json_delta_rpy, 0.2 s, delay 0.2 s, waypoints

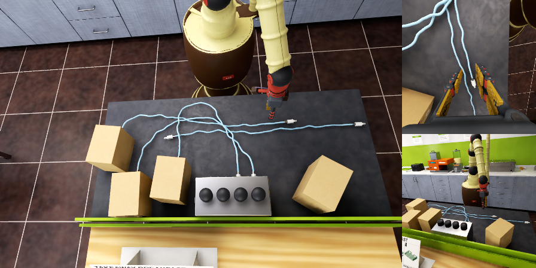R 502 117 127, 2 3 -100, -93 36 -1, 36. Base. Camera 940 -188 1148, -38 -2 -93, 22 97 -11

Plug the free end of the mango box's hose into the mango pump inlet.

{"arm": {"position": {"x": 13.2, "y": 59.9, "z": -13.1}, "rotation": {"roll": 0.9, "pitch": 0.3, "yaw": 7.7}}}
